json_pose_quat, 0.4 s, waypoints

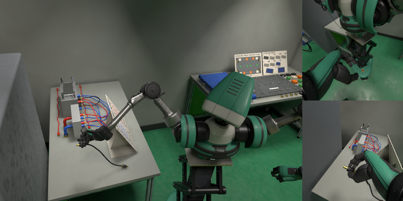R 24 -778 1143, 10 -50 -86, -95 -30 6, 13, tips 15 33 124, 24 60 125, 6 61 125, -10 43 56, -22 42 51. L 253 291 1143, -35 20 -92, 32 94 8, 29, tips 15 -25 124, 24 -69 125, 7 -68 125, -10 -40 66, -21 -39 60. Base. Camera 963 -529 2093, -82 10 -56, 7 99 8
{"right": {"position": [0.024, -0.778, 1.143], "rotation": [0.177, 0.782, -0.566, 0.193], "gripper": 0.013, "thumb": [0.015, 0.033, 0.124], "index": [0.024, 0.060, 0.125], "middle": [0.006, 0.061, 0.125], "ring": [-0.010, 0.043, 0.056], "little": [-0.022, 0.042, 0.051]}, "left": {"position": [0.253, 0.291, 1.143], "rotation": [0.192, -0.152, -0.967, -0.074], "gripper": 0.029, "thumb": [0.015, -0.025, 0.124], "index": [0.024, -0.069, 0.125], "middle": [0.007, -0.068, 0.125], "ring": [-0.010, -0.040, 0.066], "little": [-0.021, -0.039, 0.060]}, "base": [0.000, 0.000, 0.000]}

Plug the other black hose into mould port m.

{"right": {"position": [0.020, -0.772, 1.200], "rotation": [0.193, 0.797, -0.519, 0.240], "gripper": 0.001, "thumb": [0.016, 0.050, 0.119], "index": [0.023, 0.053, 0.123], "middle": [0.006, 0.053, 0.122], "ring": [-0.010, 0.044, 0.055]}, "left": {"position": [0.254, 0.291, 1.143], "rotation": [0.192, -0.153, -0.967, -0.075], "middle": [0.007, -0.069, 0.125], "little": [-0.021, -0.040, 0.059]}}
